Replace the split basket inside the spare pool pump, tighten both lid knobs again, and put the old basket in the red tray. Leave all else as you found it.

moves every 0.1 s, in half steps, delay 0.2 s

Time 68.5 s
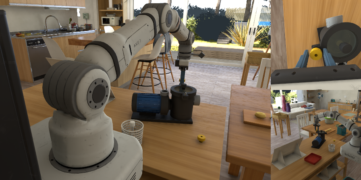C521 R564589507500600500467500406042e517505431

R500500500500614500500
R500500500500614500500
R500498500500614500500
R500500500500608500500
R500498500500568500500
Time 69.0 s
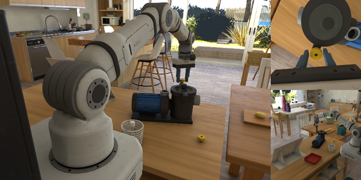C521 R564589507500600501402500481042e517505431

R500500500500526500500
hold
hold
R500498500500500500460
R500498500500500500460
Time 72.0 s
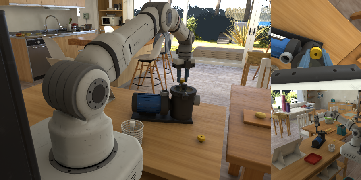C521 R564589507500600499593500538032e517504431

R499500504500386500500
R499500504500386500500
R498500502500384500500
R498500502500384500500
R498500500500386500500
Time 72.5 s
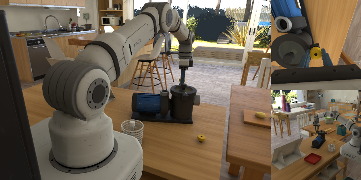C521 R564589507501600500514500599032e517505431

R498498500500394500500
R498498500500432500500
R498500498500474500500
hold
hold
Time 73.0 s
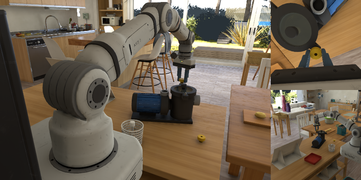C521 R564589507501600501430500572032e517504431

R498500498500500500514
R498500498500500500510
hold
R500498500
R500498500500508500500
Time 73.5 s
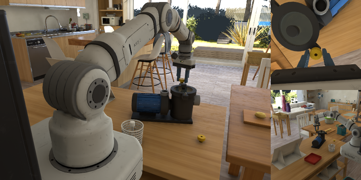C521 R564589507500600500429500570041e517504431

R500500500500546500500
R500500500500588500500
R500500500500610500500
R500500500500614500500
R500500498500614500500
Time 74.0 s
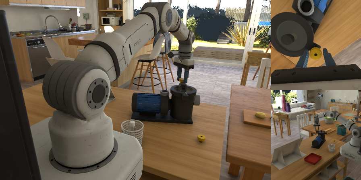C521 R564589507501600500464500593042e517504431

R500500498500614500500
R500498498500614500500
R500498500500614500500
R498498500500614500500
R498500500500614500500
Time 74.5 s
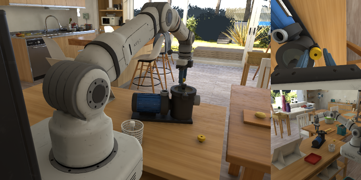C521 R564589507501600500562500578042e517504431

R498500500500614500500
R500500500500614500500
R500500500500614500500
R500498498500614500500
R498498498500614500500
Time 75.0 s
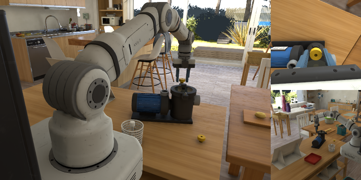C521 R564589507500600499599500486042e517504431

R500498498500614500500
R500500500500614500500
R500500500502616500500
R500500500502614500500
R500498500500614500500
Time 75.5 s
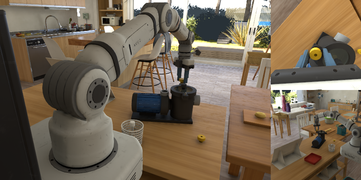C521 R564589507500600499538500407042e517505431

R500500500500614500500
R500500500500614500500
R498498498500614500500
R498498498500614500500
R500500500500614500500
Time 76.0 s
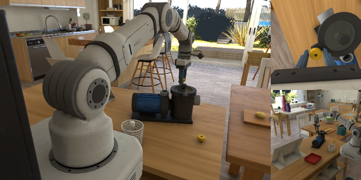C521 R564589507500600500439500421042e517505431

R500500500500614500500
R500500500500614500500
R500500498500606498500
R500500498500568498500
R500498500500526500500
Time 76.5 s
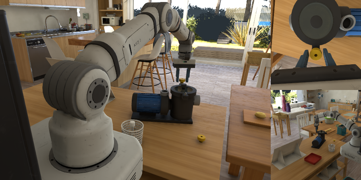C521 R564589507500600500401500512042e517504431

hold
R500500500
R500500500500500500460
R500500500500500500460
R500500500500500500460
R498500498500500500463
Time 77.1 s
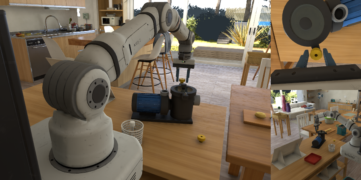C521 R564589507500600500405500532042e517504431

R500498498
hold
R500498498500492500500
R500498498500454500500
R500498498500412500500
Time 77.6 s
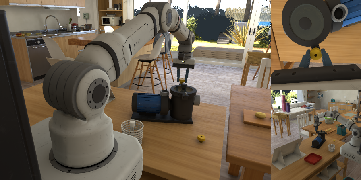C521 R564589507500600500405500532030e517504431

R500498498500390500500
R498498498500386500500
R498498498500386500500
R498498498500386500500
R498498498500384500500
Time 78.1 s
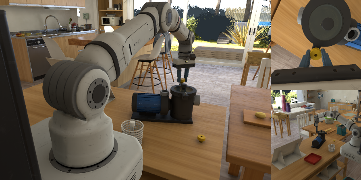C521 R564589507500600500408500460030e517504431

R498498498500384500500
R498498498500386500500
R498498498500386502500
R498498498500386500500
R498498498500386500500
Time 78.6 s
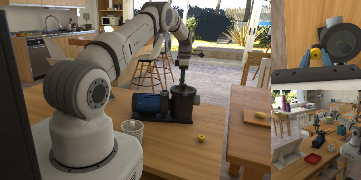C521 R564589507500600500488500401030e517504431

R498498498500386500500
R498498498500386500500
R498498498498384500500
R498498498498384500500
R498498498500386500500
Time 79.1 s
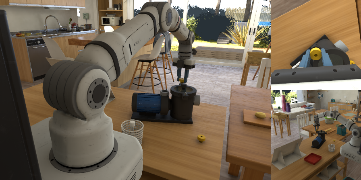C521 R564589507500600500579500439030e517504431

R500498498500386500500
R500498498498386500500
R500498498500386500500
R500498498500386500500
R500498498500386498500
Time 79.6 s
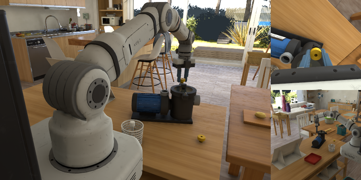C521 R564589507500600499592500538030e517504431

R501498496500386500500
R501498496500386500500
R500498498500386498500
R500498498500386500500
R500498498500386500500
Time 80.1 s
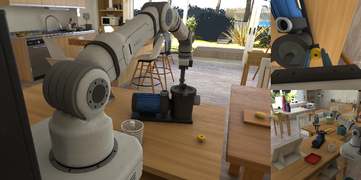C521 R564588507500600500514500599030e517504431

R500498498500392500500
R500498498500430500500
hold
hold
hold
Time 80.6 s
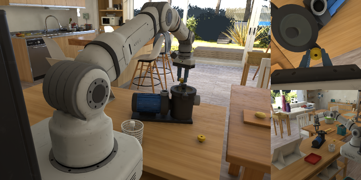C521 R564588507500600500430500571030e517504431

R500498498500500500515
R500498498500500500512
hold
hold
hold
hold
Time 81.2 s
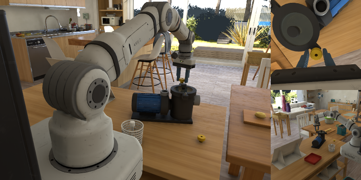C521 R564588507500600500429500570042e517504431

R498498500500522500500
R500498500500560500500
R500500500500590500500
R500502500500600500500
R500500500500600500500
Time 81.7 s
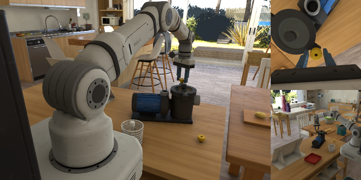C521 R564588507500600500451500587042e517504431

R500500500500600500500
R500500500500600500500
R500500500500600500500
R500498500500600500500
R498498500500600500500
